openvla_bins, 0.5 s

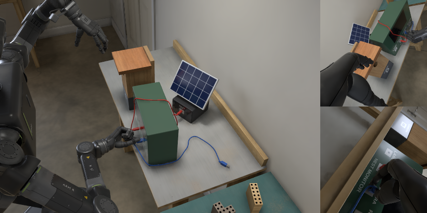R -94 146 1280, 99 12 8, 2 -67 74, 0, tips 0 44 120, 19 49 123, 7 43 69, -10 41 60, -21 41 55. L -291 -247 1264, -8 66 75, -96 -24 11, 96, tips 15 12 123, 21 -106 124, 4 -106 125, -13 -107 122, -28 -104 102. Base. Camera 1049, 0 -71 -71

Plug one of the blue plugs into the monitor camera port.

128 128 128 128 128 128 26 137 122 129 125 137 129 128 129 131 128 128 130 128 128 129 128 128 128 128 128 128 255 128 128 128 128 128 128 128 128 128 128 128 128 128 128 128 128 128 128
